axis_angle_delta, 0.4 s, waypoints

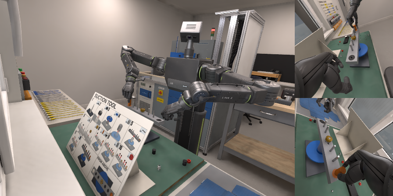R 441 -127 989, -2 -2 -100, 77 63 -3, 6, tips 12 27 104, 13 54 105, 6 37 54, -8 35 49, -18 33 44. L 441 211 982, -21 -15 -96, -57 82 0, 17, tips 14 -19 90, 14 -60 92, 5 -37 62, -8 -34 55, -18 -33 50. Base. Camera 992 625 1273, -66 -70 -27, -74 66 8

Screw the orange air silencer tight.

right position: 0.0 0.1 0.2; rotation: 0.01 -0.02 -1.00 54.6; gripper: 0.0; thumb: 0.2 0.9 -0.3; index: 0.2 -1.1 -0.3; middle: 0.0 0.1 -0.1; ring: 0.0 0.1 -0.2; little: 0.0 0.0 0.0
left position: 0.0 0.0 0.0; gripper: 1.7; thumb: -0.1 0.0 0.0; middle: 0.0 0.0 0.0; ring: 0.0 0.0 0.0; little: 0.0 0.0 0.0
base: 0.0 0.0 0.0
